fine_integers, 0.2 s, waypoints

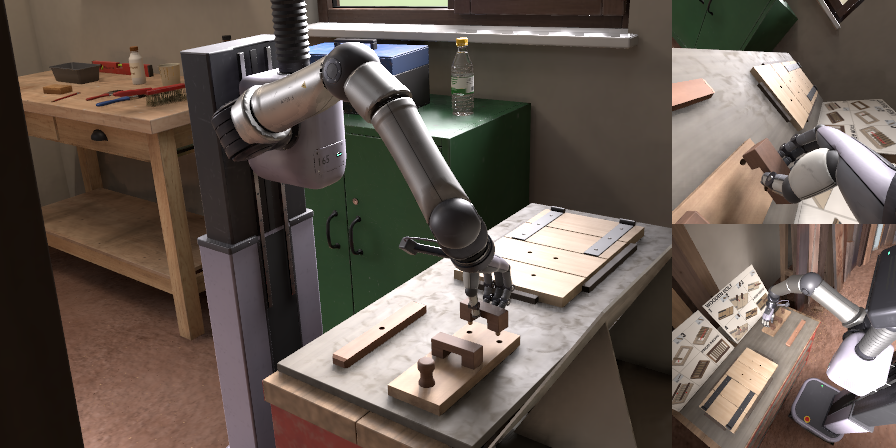R 535 -123 87, 0 0 -100, 1 100 0, 19, tips 16 22 104, 17 55 105, 4 54 105, -11 52 102. Base. Camera 1074 -1046 648, -63 69 -36, 76 65 -7
53535,-12347,8710,-112,-31409,43,1923,1573,2229,10423,1734,5462,10509,378,5362,10515,-1084,5223,10181,0,0,0

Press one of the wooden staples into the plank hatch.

53571,-12336,10476,-103,-31401,42,455,1622,6028,8427,1632,3042,9469,412,4155,10003,-1040,4804,10034,2,4,1
